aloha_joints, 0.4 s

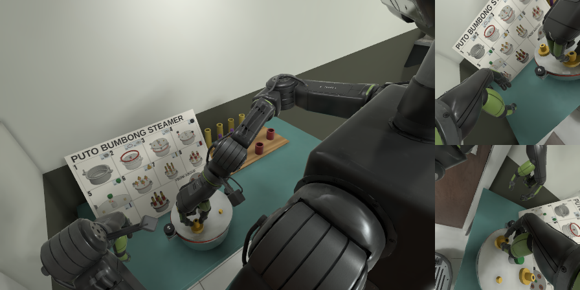R joints 83 -2 -98 104 52 -58 53, 322 199 945, 0 0 -100, 44 90 0, 3, tips 15 35 124, 16 61 125, 7 45 70, -9 40 63, -21 40 56. L joints 9 25 33 127 49 -112 -21, 369 369 972, 0 0 -100, -93 36 0, 41, tips 15 -19 124, 23 -75 125, 6 -75 125, -10 -40 66, -22 -39 60. Torso joints 458. Base. Camera 11 356 1470, 61 -49 -62, -66 -75 -6
[0.154, 0.433, 0.575, 2.210, 0.864, -1.951, -0.371, 0.42, 0.015, -0.019, 0.124, 0.023, -0.075, 0.125, 0.006, -0.075, 0.125, -0.010, -0.040, 0.066, -0.022, -0.039, 0.060, 1.451, -0.035, -1.719, 1.814, 0.911, -1.013, 0.924, 0.04, 0.015, 0.035, 0.124, 0.016, 0.061, 0.125, 0.007, 0.045, 0.070, -0.009, 0.040, 0.063, -0.021, 0.040, 0.056, 0.458, 0.000, 0.000, 0.000]

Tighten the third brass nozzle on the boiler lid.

[0.154, 0.433, 0.575, 2.209, 0.864, -1.950, -0.371, 0.42, 0.015, -0.019, 0.124, 0.023, -0.074, 0.125, 0.006, -0.075, 0.125, -0.010, -0.040, 0.066, -0.021, -0.039, 0.060, 1.451, -0.036, -1.719, 1.814, 0.911, -1.014, 0.925, 0.08, 0.005, 0.033, 0.124, 0.025, 0.063, 0.125, 0.006, 0.045, 0.069, -0.009, 0.040, 0.063, -0.021, 0.040, 0.056, 0.458, 0.000, 0.000, 0.000]
